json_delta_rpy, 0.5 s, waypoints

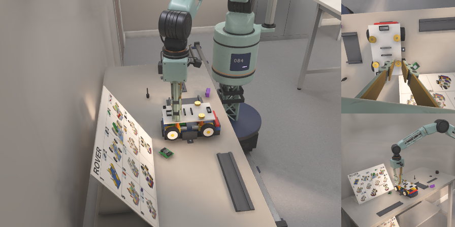R 902 -481 126, 0 0 -100, 98 -18 0, 30. Base. Camera 1847 -574 798, -81 6 -58, 9 100 -3

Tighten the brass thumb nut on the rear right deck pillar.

{"arm": {"position": {"x": -0.1, "y": 0.5, "z": -0.6}, "rotation": {"roll": 0.0, "pitch": 0.0, "yaw": 45.9}}}
